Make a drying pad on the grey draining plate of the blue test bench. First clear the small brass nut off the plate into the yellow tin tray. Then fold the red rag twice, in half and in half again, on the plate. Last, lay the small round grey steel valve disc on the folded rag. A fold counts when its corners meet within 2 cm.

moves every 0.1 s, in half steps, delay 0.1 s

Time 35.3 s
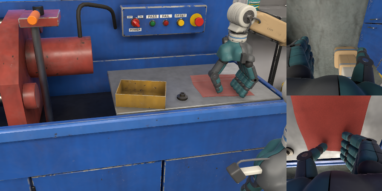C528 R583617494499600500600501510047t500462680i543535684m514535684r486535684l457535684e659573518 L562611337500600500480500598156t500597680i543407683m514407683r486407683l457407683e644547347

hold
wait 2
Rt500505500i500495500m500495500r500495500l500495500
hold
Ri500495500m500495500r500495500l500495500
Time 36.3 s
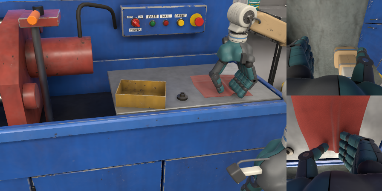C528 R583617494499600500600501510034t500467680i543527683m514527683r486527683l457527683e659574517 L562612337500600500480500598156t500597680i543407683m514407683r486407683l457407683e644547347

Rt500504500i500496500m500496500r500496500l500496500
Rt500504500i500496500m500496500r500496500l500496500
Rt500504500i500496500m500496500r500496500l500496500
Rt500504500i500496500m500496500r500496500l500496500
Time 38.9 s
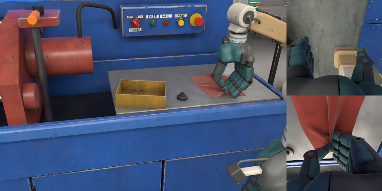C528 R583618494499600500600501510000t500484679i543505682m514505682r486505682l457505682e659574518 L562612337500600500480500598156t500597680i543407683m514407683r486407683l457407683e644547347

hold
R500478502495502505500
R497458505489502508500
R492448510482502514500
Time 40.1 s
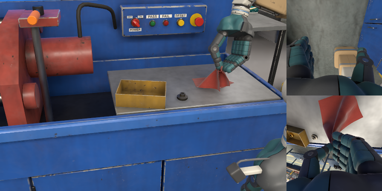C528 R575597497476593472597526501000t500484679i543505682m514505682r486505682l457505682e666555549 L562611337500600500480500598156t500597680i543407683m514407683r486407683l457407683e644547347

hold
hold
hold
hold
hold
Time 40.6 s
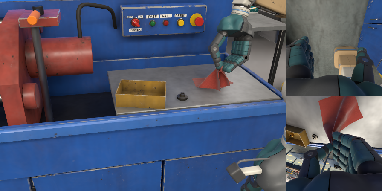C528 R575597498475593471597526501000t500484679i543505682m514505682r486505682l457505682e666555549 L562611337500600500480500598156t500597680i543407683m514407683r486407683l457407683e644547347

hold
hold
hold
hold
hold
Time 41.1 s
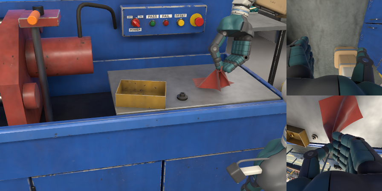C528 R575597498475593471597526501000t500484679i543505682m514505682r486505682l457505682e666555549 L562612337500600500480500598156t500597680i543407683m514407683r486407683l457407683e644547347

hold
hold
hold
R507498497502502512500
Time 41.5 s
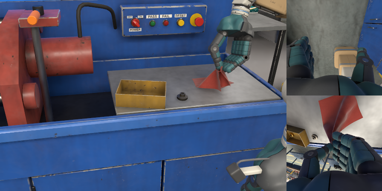C528 R575597498475593471597526501000t500484679i543505682m514505682r486505682l457505682e666555549 L562611337500600500480500598156t500597680i543407683m514407683r486407683l457407683e644547347

R511502494504506522500
R517504495507508527500
R517506493506506531500
R517510493507506533500
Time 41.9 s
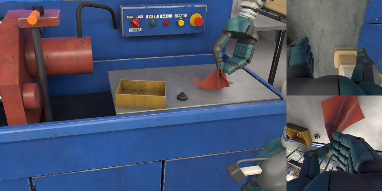C528 R576597497465590474593536499000t500484679i543505682m514505682r486505682l457505682e674557550 L562611337500600500481500598156t500597680i543407683m514407683r486407683l457407683e644547347

R521514492507506533500
R528524488510506531500
R535538489513504524500
R537544489513502516500
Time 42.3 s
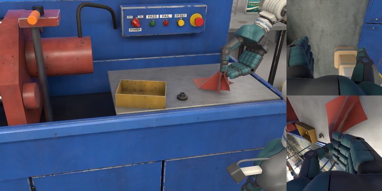C528 R581601495441579482580560498000t500484679i543505682m514505682r486505682l457505682e693567543 L562611337500600500480500598156t500597680i543407683m514407683r486407683l457407683e644546347

R537546491512498510500
R531542494507496505500
R524532497504494501500
R514516497
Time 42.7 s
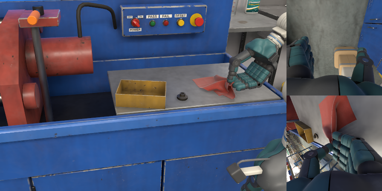C528 R587611494435575487575566504000t500484679i543505682m514505682r486505682l457505682e709575528 L562611337500600500480500598156t500597680i543407683m514407683r486407683l457407683e644546347

hold
R504498499500500498500
hold
hold
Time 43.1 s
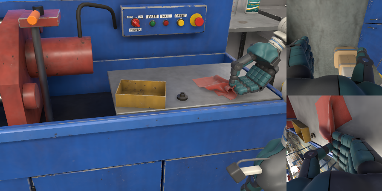C528 R590614494435575487575566506000t500484678i543505682m514505682r486505682l457505682e711575527 L562611337500600500480500598156t500597680i543407683m514407683r486407683l457407683e644546348

hold
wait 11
R510496500
R521496502500500502500
R527498503498502502500
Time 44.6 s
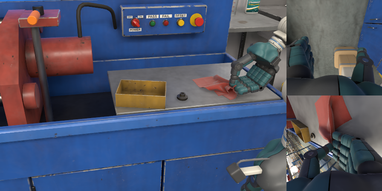C528 R590614494436575487575565506000t500484678i543505682m514505682r486505682l457505682e711575527 L562612337500600500480500598156t500597680i543407683m514407683r486407683l457407683e644546347

R529498502
R527498503498500502500
R523498504
R515498501
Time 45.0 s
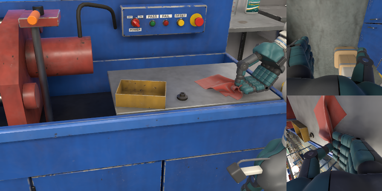C528 R596614495434574487574567505000t500484678i543505682m514505682r486505682l457505682e718573528 L562611337500600500480500598156t500597680i543407683m514407683r486407683l457407683e644546347

hold
hold
hold
hold
hold
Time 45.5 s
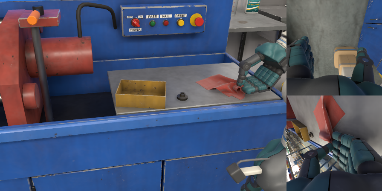C528 R597614495434574486574567505000t500484678i543505682m514505682r486505682l457505682e720572528 L562611337500600500480500598156t500597680i543407683m514407683r486407683l457407683e644546348

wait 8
Rt500510496i500499499m500499499r500499499l500499499
Rt500500499i500509500m500509500r500509500l500509500
Rt500491502i500513501m500513501r500513501l500513501
Rt500489502i500514501m500515501r500515501l500514501
Ri500511501m500512501r500512501l500511501
Rm500507500r500507500
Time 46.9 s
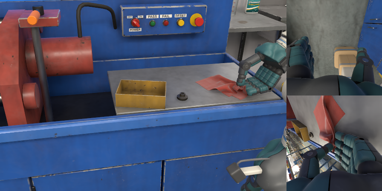C528 R597614495434574486574567505005t500483679i543514683m514514683r486514683l457514683e720572528 L562611337500600500480500598156t500597680i543407683m514407683r486407683l457407683e644546348

Rm500503500r500503500
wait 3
Ri500501500
R502498500
hold
hold
R521488502
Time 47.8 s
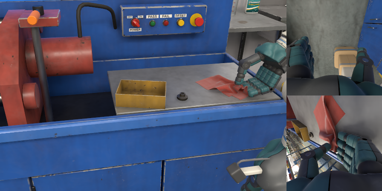C528 R597614495434574486574567505021t500475680i543522683m514522683r486522683l457522683e720572528 L562611337500600500480500598156t500597680i543407683m514407683r486407683l457407683e644546348

R536474505499500496500
R527448511502498481500
R504432520505496464500
R477446539510496455500
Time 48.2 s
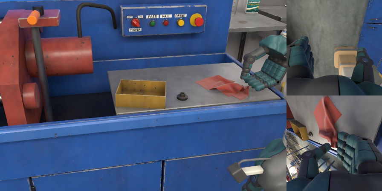C528 R602607497441580487580560506022t500475680i543522683m514522683r486522683l457522683e719568537 L562611337500600500480500598156t500597680i543407683m514407683r486407683l457407683e644546347

R461468559515494452500t500497500i500503500m500503500r500503500l500503500
R452482568517494452500t500491500i500509500m500509500r500509500l500509500
R451486571516494454500t500488500i500512500m500512500r500512500l500512500
R451494571510494459500
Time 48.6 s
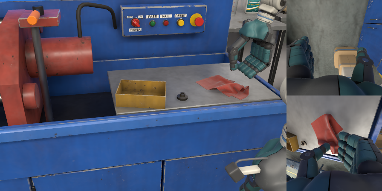C528 R594602510473596494595528514030t500471680i543527683m514527683r486527683l457527683e686554555 L561612337500600500481500598156t500597680i543407683m514407683r486407683l457407683e644546348

R451502571508496466500
R457506559507496474500
R468506543506496480500
R484502522504498489500
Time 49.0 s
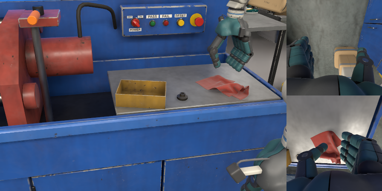C528 R584604524497600499598503519045t500463680i543534683m514534683r486534683l457534683e665552551 L562612337500600500480500598156t500597680i543407683m514407683r486407683l457407683e644547347

R497498505
hold
hold
hold
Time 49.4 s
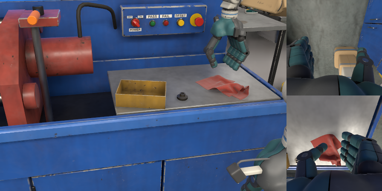C528 R583604526501600500598500519046t500463680i543535683m514535683r486535683l457535683e661552549 L562611337500600500480500598156t500597680i543407683m514407683r486407683l457407683e644547347

hold
R498504498502490500500t500505500i500495500m500495500r500495500l500495500
R496512499502480498500
R493516497501474496500i500495500m500495500r500495500l500495500
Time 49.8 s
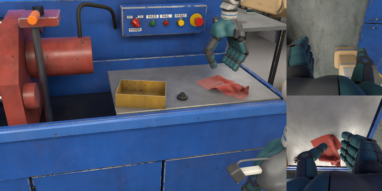C528 R582606526501600500597499524043t500464680i543533683m514533683r486533683l457533683e661553548 L562611337500600500480500598156t500597680i543407683m514407683r486407683l457407683e644547347

R491518498501474496500t500505500i500495500m500495500r500495500l500495500
R494516499503476495500t500501500i500499500m500499500r500499500l500499500
R496512499504480497500t500508498i500497499m500497499r500497499l500497499
R500504498502488500500t500501500i500499500m500499500r500499500l500499500
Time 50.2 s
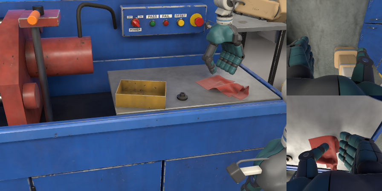C528 R580610526505600502591495542034t500468680i543528683m514528683r486528683l457528683e658556543 L562612337500600500480500598156t500597680i543407683m514407683r486407683l457407683e644547347

Rt500507498i500497499m500497499r500497499l500497499
Rt500500501i500500501m500500501r500500501l500500501
Rt500503500i500499500m500499500r500499500l500499500
Rt500498501i500501500m500501500r500501500l500501500
R502496500
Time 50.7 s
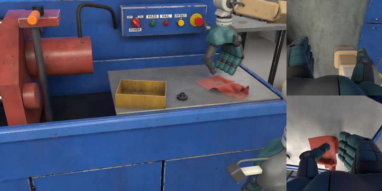C528 R580611525505600503589495545029t500472680i543527683m514527683r486527683l457527683e657557542 L562612337500600500480500598156t500597680i543407683m514407683r486407683l457407683e644547347

R502498500
R502502500
R502506498
R502508498498500502500
R502508498i500500501m500500501r500500501l500500501
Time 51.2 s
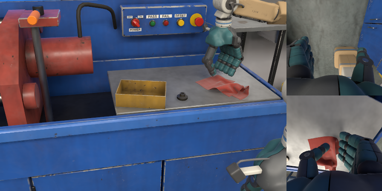C528 R579612525504600502589495545031t500470680i543527683m514527683r486527683l457527683e657558541 L562611337500600500480500598156t500597680i543407683m514407683r486407683l457407683e644547347

R504506499
R502506500
R502508498
R502508498
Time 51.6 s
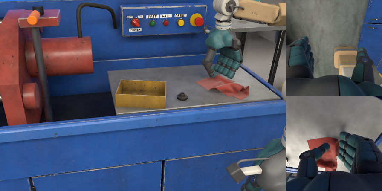C528 R579615526504600502589496545031t500470680i543527684m514527684r486527684l457527684e658558541 L562611337500600500480500598156t500597680i543407683m514407683r486407683l457407683e644547347

R504508499
R504506499
R502506500
R504496499
